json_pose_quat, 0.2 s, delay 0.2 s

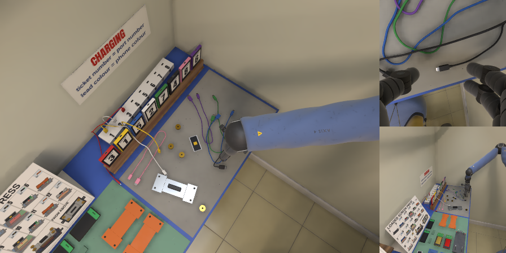R 175 -849 889, -19 -10 -98, -86 -46 21, 72, tips 0 -48 177, 15 46 178, -15 46 178. Base. Camera 428 -609 1880, -8 -35 -94, -98 19 1
{"arm": {"position": [0.175, -0.849, 0.889], "rotation": [0.092, 0.852, -0.512, -0.055], "gripper": 0.072, "thumb": [0.000, -0.048, 0.177], "index": [0.015, 0.046, 0.178], "middle": [-0.015, 0.046, 0.178]}, "base": [0.000, 0.000, 0.000]}

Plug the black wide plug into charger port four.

{"arm": {"position": [0.184, -0.838, 0.884], "rotation": [0.089, 0.853, -0.511, -0.056]}}
